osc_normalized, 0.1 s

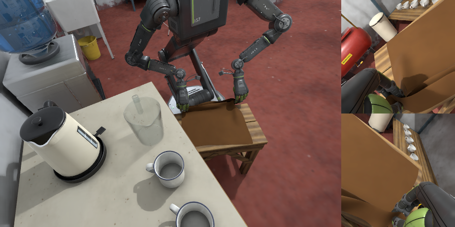R 209 -198 522, 0 1 -100, 91 -42 0, 0, tips 14 45 121, 20 59 126, 4 55 125, -12 49 122, -28 51 109. L 315 111 521, 1 1 -100, -95 31 -1, 0, tips 13 -48 121, 24 -57 127, 4 -57 127, -13 -48 122, -27 -49 110. Camera 898 -523 1375, -62 20 -76, 43 90 -12

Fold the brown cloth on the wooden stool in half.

[-0.018, 0.024, -0.011, 0.001, 0.002, 0.009, 1.00, 0.000, 0.000, 0.000, 0.000, 0.000, 0.000, 0.000, 0.000, 0.000, 0.000, 0.000, 0.000, 0.000, 0.000, 0.000, -0.043, 0.025, -0.015, -0.007, -0.012, 0.020, 1.00, 0.000, 0.000, 0.000, 0.000, 0.000, 0.000, 0.000, 0.000, 0.000, 0.000, 0.000, 0.000, 0.000, 0.000, 0.000]
